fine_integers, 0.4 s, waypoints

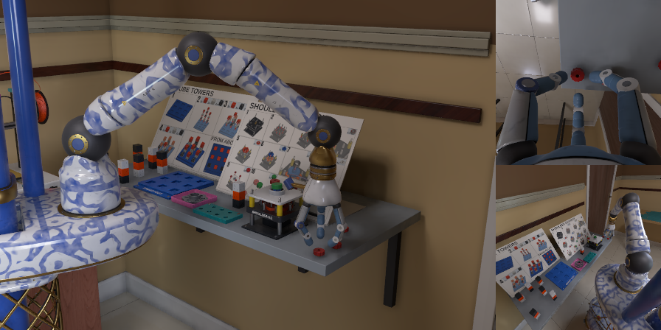R 524 -304 45, 1 0 -100, 100 -3 1, 40, tips 0 -28 147, 24 14 146, -24 14 147. Base. Camera -137 -1352 583, 40 87 -28, 91 -41 0
52443,-30429,4454,22538,21811,42,3968,0,-2764,14657,2422,1406,14624,-2404,1410,14656,0,0,0

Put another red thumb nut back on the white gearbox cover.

52225,-30337,2057,22580,21839,-138,2849,0,-2127,14458,1706,998,14423,-1587,892,14355,-1,0,0
